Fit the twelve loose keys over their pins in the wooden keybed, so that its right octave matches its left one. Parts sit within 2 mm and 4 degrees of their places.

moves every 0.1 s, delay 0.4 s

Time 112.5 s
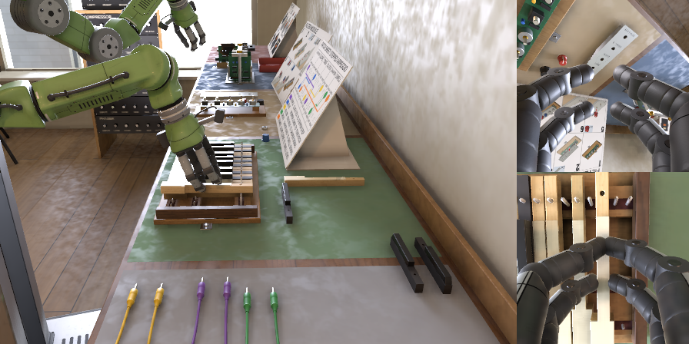C525 R474603465536593502503501400000t519498645i518507645m482510646r482490646e378552436 L443560646518585550433474570015t519516646i518484646m482484646r482515646e391549565

hold
hold
hold
hold
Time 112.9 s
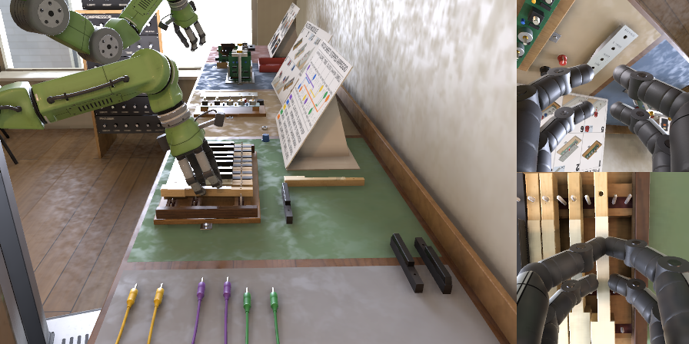C525 R474605465537593502502501400000t519498645i518507645m482510646r482490646e378553436 L443560646518585550433474570015t519516646i518484646m482484646r482515646e391549565

Rt500524483i500464474m500461473r500539473
Rt500510493i500480488m500477487r500523487
Rt500493500i500501499m500497498r500503498
Rt500487501i500509501m500505500r500495500
Ri500510502m500506500r500494500
Rr500495500
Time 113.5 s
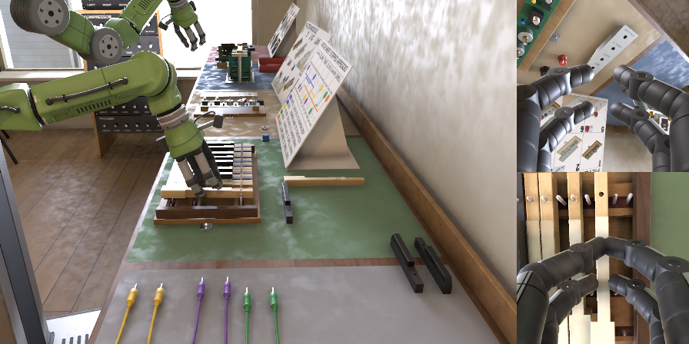C525 R474606465538592502502501400000t519497645i518507645m482511646r482490646e377553436 L443560646518585550433474570015t519516646i518484646m482484646r482515646e391549565

Rt500498501
Rm500500501r500500501
Rr500501500
Rm500499500
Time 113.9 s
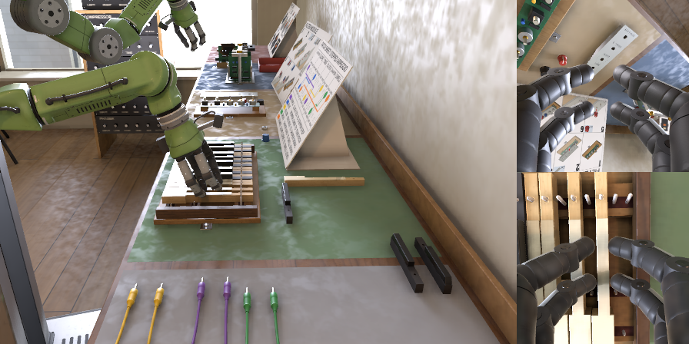C525 R474606465538592502502501400014t519485646i518515646m482516646r482484646e377553436 L443560646518585550433474570015t519516646i518484646m482484646r482515646e391549565

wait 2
R501484500500500499500t500495500i500505500m500505500r500495500
R506470502t500494500i500506500m500507500r500494500
R521470510500500498500
R537481518500500497500i500503500m500503500
R547490523500500496500
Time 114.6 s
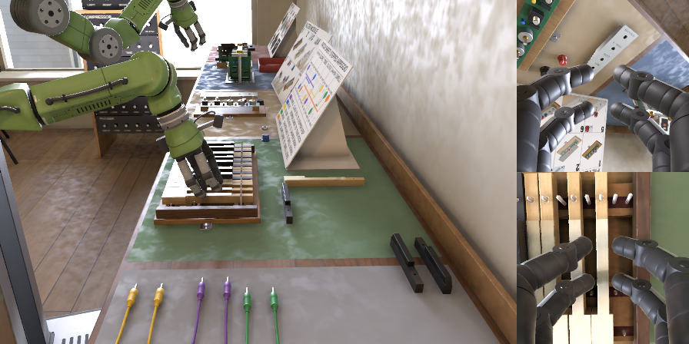C525 R474605465538593502502501400016t519484647i518516647m482516646r482484646e378552436 L443560646518585550433474570015t519516646i518484646m482484646r482515646e391549565

R550496524500500495500
R551499524500500495500
R550499524500500495500
R549498525501500495500
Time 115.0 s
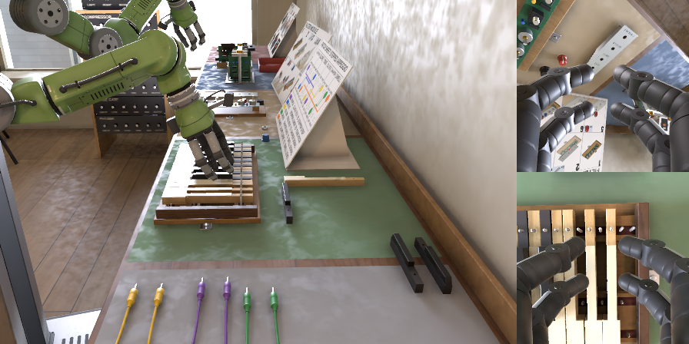C525 R485595470541591502502501400027t519478647i518522647m482522647r482478646e391554441 L443560646518585550433474570015t519516646i518484646m482484646r482515646e391549565

R549498525501500494500
R550499525501500494500
R550501525501500494500
R548506524501499495500
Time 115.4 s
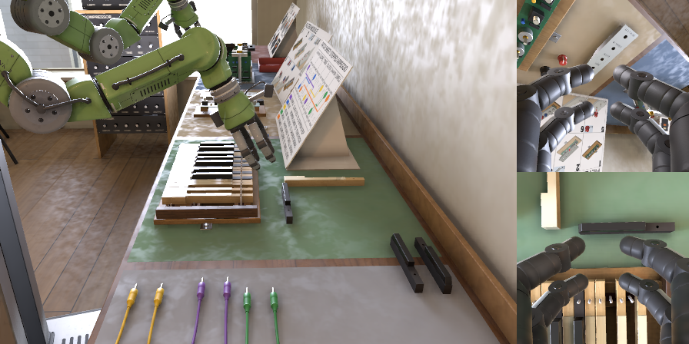C525 R507594481547588501502500400028t519478647i518522647m482522647r482478646e410554449 L443560646518585550433474570015t519516646i518484646m482484646r482515646e391549564

R542513521501499495500
R528521514
R513525506
R503518501
